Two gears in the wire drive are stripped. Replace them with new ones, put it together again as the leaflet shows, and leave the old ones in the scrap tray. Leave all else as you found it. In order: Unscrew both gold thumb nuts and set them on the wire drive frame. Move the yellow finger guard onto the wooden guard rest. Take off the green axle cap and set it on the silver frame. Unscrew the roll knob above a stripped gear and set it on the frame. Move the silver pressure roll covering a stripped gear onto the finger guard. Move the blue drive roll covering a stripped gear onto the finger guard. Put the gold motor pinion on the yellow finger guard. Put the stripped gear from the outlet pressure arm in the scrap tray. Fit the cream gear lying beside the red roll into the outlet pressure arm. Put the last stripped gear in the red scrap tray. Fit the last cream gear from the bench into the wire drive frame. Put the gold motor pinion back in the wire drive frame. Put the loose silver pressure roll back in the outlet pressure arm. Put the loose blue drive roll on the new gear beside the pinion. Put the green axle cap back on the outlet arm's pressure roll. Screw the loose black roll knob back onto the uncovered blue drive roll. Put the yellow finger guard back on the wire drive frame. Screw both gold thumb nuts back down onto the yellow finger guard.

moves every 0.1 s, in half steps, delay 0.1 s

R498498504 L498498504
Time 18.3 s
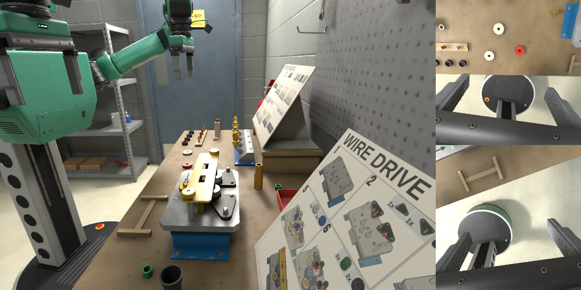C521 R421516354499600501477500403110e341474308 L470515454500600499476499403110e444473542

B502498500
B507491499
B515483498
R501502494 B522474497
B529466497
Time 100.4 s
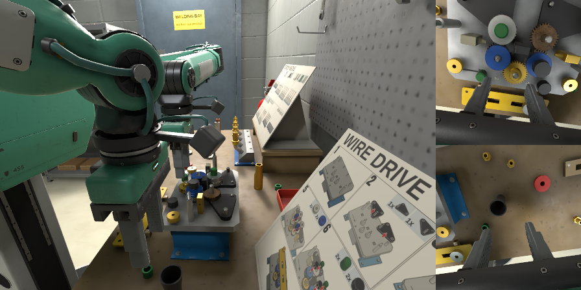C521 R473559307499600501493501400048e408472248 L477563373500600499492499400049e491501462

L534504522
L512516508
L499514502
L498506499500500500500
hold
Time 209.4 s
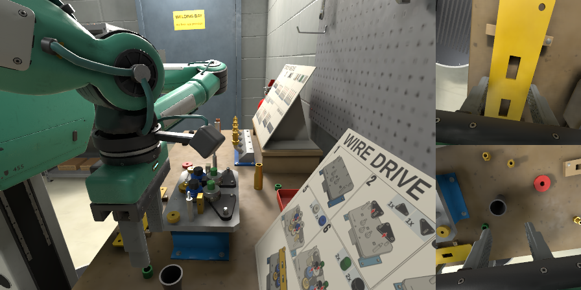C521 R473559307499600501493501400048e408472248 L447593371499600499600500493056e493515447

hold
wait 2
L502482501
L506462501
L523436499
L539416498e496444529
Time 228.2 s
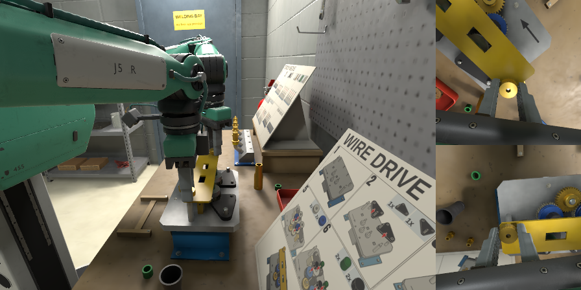C521 R481562342499600500508500600026e434493263 L493561394500600499455501589026e483493484

R498500499500624500500 L496500498502624501500
R498500499500624500500e499482506 L496500498502624501500e504510497
R496500498500624500500 L496500498502624501500
R496500498500624500500e499480506 L496500498500624500500
R496500498500624500500 L497500496500624500500
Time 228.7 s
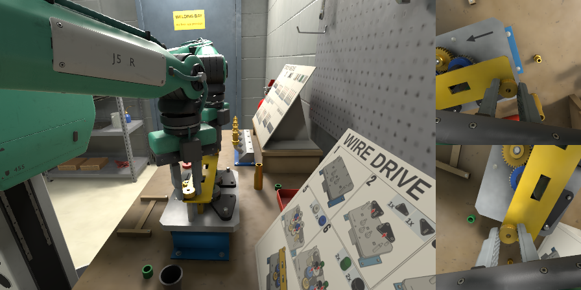C521 R481563342499600500593501536026e434488264 L494561394500600499561500579026e483496485

R496500498500624500500e500480509 L497500496502624501500
R496500498500624500500 L497500496502624501500
R496500498500624500500e499476511 L497500496500624500500e502508496
R496500498500624500500 L497500496499624502500
R496500498500624500500e498474512 L495500497499624502500
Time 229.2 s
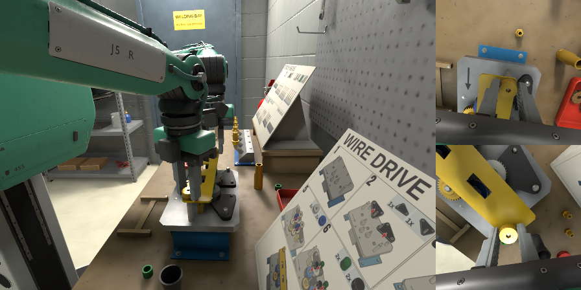C521 R481563342499600500573501431026e433482266 L494561394500600500598500479026e483498485

R496500498500624500500 L495500497499624502500
R496500498500626500500e497474514 L495500497501626503500e505508496
R496500498500624500500 L495500497501624503500
R496500498500624500500e498470517 L495500497502624501500
R496500498500622500500 L495500497502624501500
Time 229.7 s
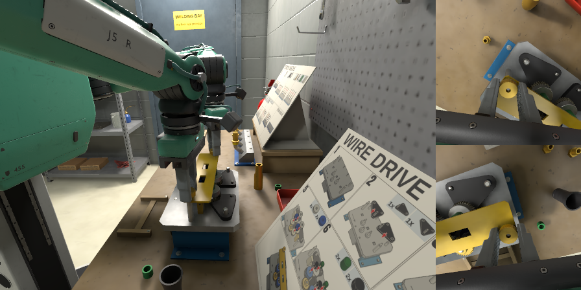C521 R481563342499600501459500409026e432473270 L494561394500600500513499401026e484501485

R496500498500624500500e498468521 L495500497502626501500
R496500498500624500500 L495500497502624501500
R496500498500624500500e497466528 L495500497502624501500e503506495
R496500498500616500500 L495500497502616501500
R498500499498574499500 L495500497502576501500
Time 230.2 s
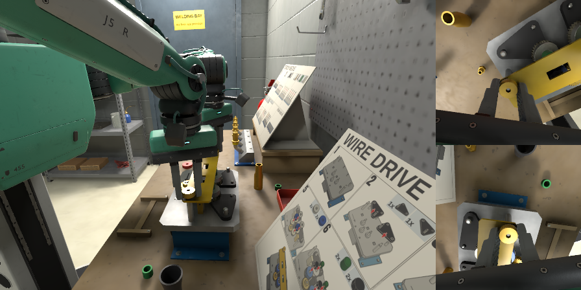C521 R481563342499600501401499486026e431466275 L494561394501600499423500436026e484503485

R498500499498530499500
hold
hold
R498500499501498498510 L496500498500500500510
R498500499501498498507 L496500498500500500507
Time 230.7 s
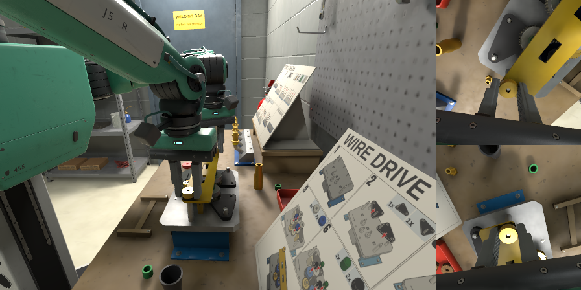C521 R481563342499600500402499520026e431463278 L494561394500600499406500465026e484503485

R498498499
hold
hold
hold
R498498499500492500500 L496498498500490500500
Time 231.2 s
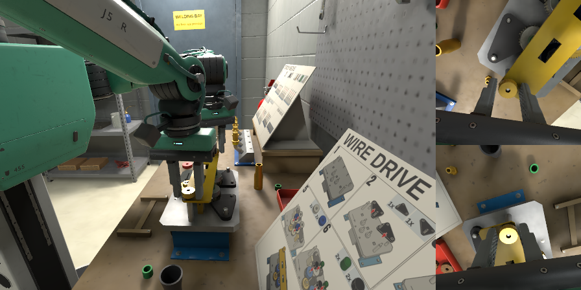C521 R481563342500600501402500520033e430463277 L494562394500600499406500466033e484503485

R497498501500450500500 L497498501500450500500
R496498500500404500500e508532480 L497498501500404500500e500492496
R496500498500382500500 L498498499500382500500
R498500499500376500500e507538477 L496498498501376498500
R498500499500376500500 L498498499500376500500
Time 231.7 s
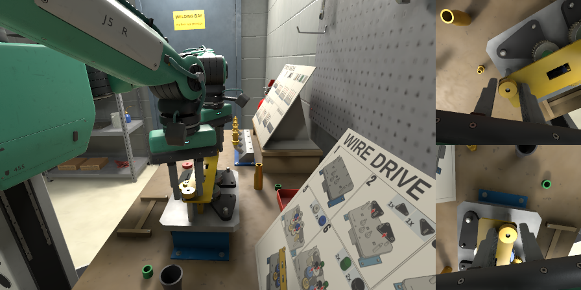C521 R481563342500600501407500464033e431468273 L493562394500600500439500420033e484502485

R498498499498376499500e506536483 L498498499500376500500e503490495
R498498499498376499500 L498498499500376500500
R497498501500376500500e506532488 L498498499499376497500
R497500501500376500500 L497498501499374497500
R497498501500376500500e506530489 L497498501500374500500e500490500
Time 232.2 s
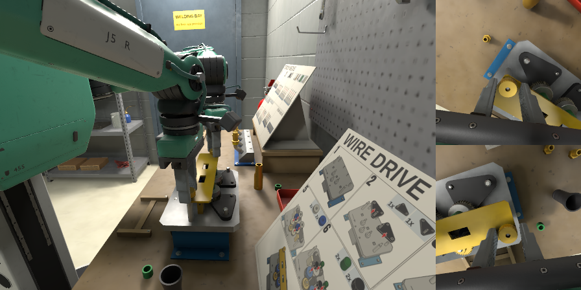C521 R481563342500600501492501400033e432477268 L493562393500600500545500411033e484500484

R498500499498376499500 L497498501500376500500
R498498499498376499500e505526491 L498498499498378499500
R496500498500376500500 L498500499498378499500
R497498501500376500500e505524494 L498498499500376500500e500490496
R498500499500376500500 L498498499500376500500
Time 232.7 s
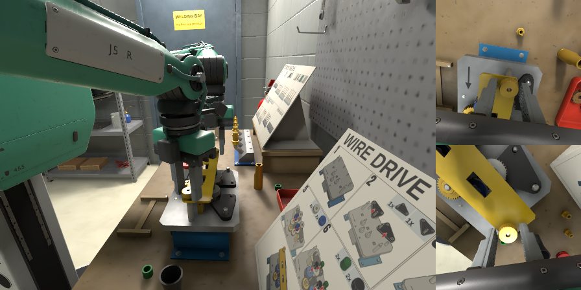C521 R481563342500600501587501450033e433484265 L493562393500600499600500502033e483498485

R498498499498376499500e505520498 L498496499501374498500
R498500499498376499500 L497498501501376498500
R497498501500376500500e504520497 L497498501500376500500e500488496
R497500501500378500500 L497498501498376499500
R498498499500376500500e504520497 L498498499499374497500
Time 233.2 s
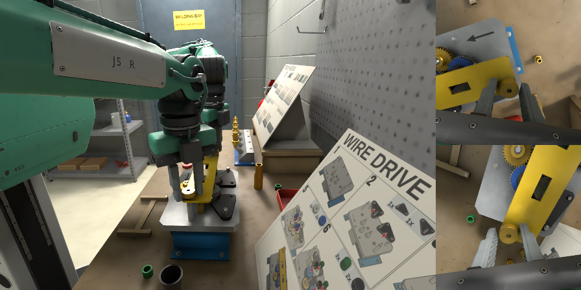C521 R481563342499600501583500556033e434490264 L493562393499600499542501591033e483496484

R497498501500376500500 L498498499501376498500
R498498499500384500467e502514496 L498498499500386500467e499486493
R498498499501426498500 L498498499500426500500
R498498499501470498500
L498498499
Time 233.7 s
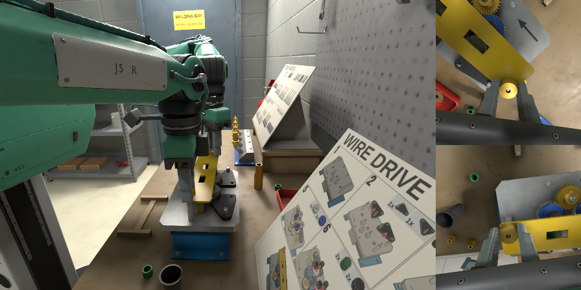C521 R481563342499600500499500600026e434493263 L493562394500600499447500585025e482492484

R498498499500508500500 L498498499500508500500
R498498499500552500500 L498498499500550500500
R498498499500596500500e500486504 L498498499500596500500
R498498499500620500500 L498498499500620500500
R498498499500624500500e500486504 L498498499500624500500
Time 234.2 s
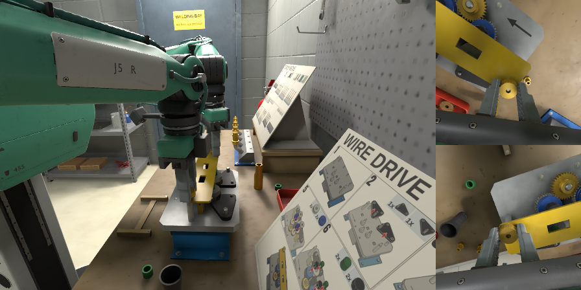C521 R481563342499600500541500591026e434491263 L493562394500600499488501599025e483494484

R496498498500622500500 L499498497500622500500
R496498498500624500500e499480506 L499498497502624501500e505510496
R496498498500624500500 L497498496502624501500
R496498498500624500500e498478508 L497498496500624500500
R496498498500626500500 L497498496500626500500e503512499
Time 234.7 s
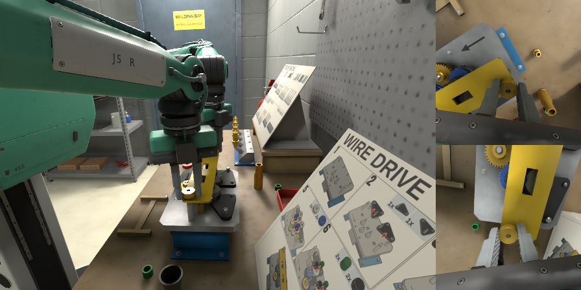C521 R481563342499600500599501514026e434488264 L493562394500600500577500564025e483497485

R496498498500626500500 L497498496500626500500
R496498498500624500500e500480509 L497498496500624500500e502506496
R496498498500624500500 L496500495500624500500
R496498498500622500500e499476511 L496500495502624501500
R496498498501624498500 L496500495502624501500
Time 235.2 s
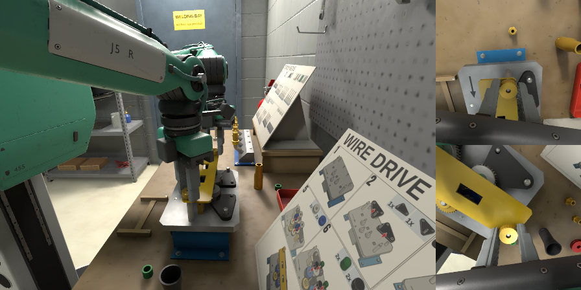C521 R481563342499600500555501417026e433482267 L494562394500600500591500458025e483499485

R496498498501624498500e499474515 L496500495501622503500
R496498498500626500500 L495500497501626503500
R496498498500622500500e499472520 L495500497501624503500e502506496
R496498498500624500500 L495500497501624503500
R496498498500626500500e498468521 L495500497502626501500
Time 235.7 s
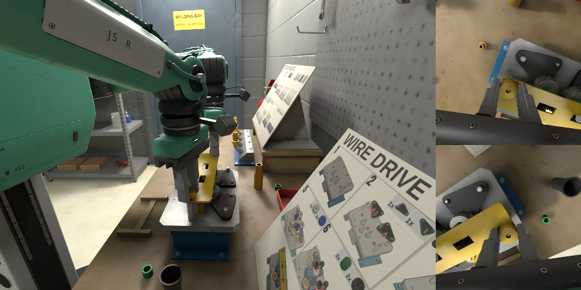C521 R481563342500600500449500414026e432474270 L494562394500600500502500400025e484501485

R496498498500624500500 L495500497502624501500
R496498498501624498500e496464525 L495500497502624501500
R496498498501616498500 L495500497502618501500
R498498499501574498500 L495500497502574501500
L496500498502530501500
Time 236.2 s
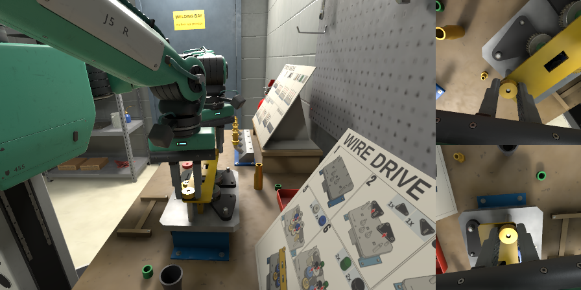C521 R481563342499600500400499507026e431465276 L494562394500600499411500454025e484503485

R498498499500504500500
hold
hold
R498498499500500500510 L496500500500498500510
R498498499500500500508 L496500500500498500508
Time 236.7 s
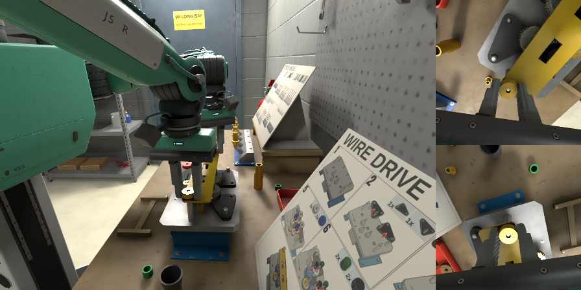C521 R481563342499600500402499519036e431464276 L494562394500600499406500466031e484504485

L496498498
hold
R496498498500492500500 L498498499500492500500
R496500498500450500500e505514491 L497498501500450500500e500492496
R497500501500404500500 L497498501500406500500
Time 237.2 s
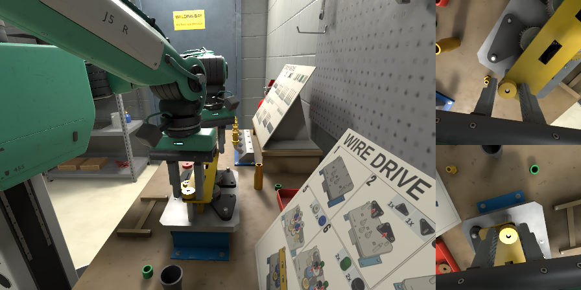C521 R481563341499600500401499514034e431465276 L494562393500600499408500460033e484504485

R497498501500380500500e507538477 L498498499501380498500
R498500499500378500500 L498500499500376500500
R498498499500376500500e506536480 L498498499500376500500e500490496
R498498499500376500500 L498498499500376500500
R497498501500376500500e506532485 L496496498499376497500
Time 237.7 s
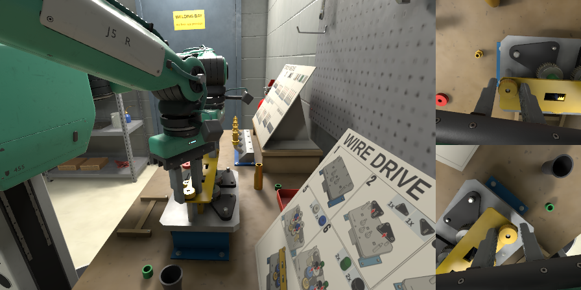C521 R481563342499600500440500420034e432473271 L494562393500600500491500400033e484502485

R496500498500376500500 L496498500499376497500
R498500499500376500500e506530488 L497498501500376500500e499492497
R497500501500376500500 L497498501500376500500
R497498501498376499500e505526491 L498498499498376499500
R496500500500376500500 L498500499498376499500
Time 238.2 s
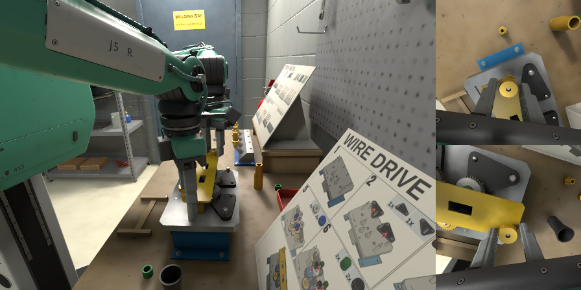C521 R481563342499600501547501412034e433481267 L493562393500600500586500449033e484499484

R498498499500376500500e504524493 L498498499500376500500e501492498
R498498499500376500500 L498498499500376500500
R498498499498376499500e505522496 L498498499501376498500e500488500
R497500501500376500500 L497498501501374498500
R497498501500376500500e503520495 L497496501500376500500e499488497
